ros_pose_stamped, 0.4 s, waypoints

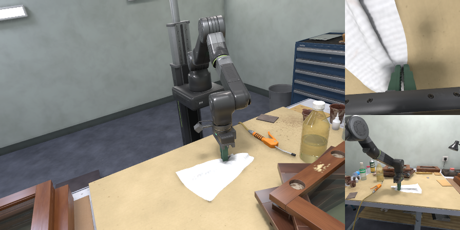R 684 -278 814, 0 0 -100, -96 28 0, 5. Camera 1288 -685 1356, -85 32 -42, 41 90 -15
pose: {position: {x: 0.6844, y: -0.2777, z: 0.8137}, orientation: {x: -0.600, y: 0.800, z: 0.000, w: 0.001}}
gripper: {position: 0.0049}

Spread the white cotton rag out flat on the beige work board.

pose: {position: {x: 0.6813, y: -0.2767, z: 0.8175}, orientation: {x: -0.607, y: 0.795, z: 0.001, w: 0.001}}
gripper: {position: 0.0000}
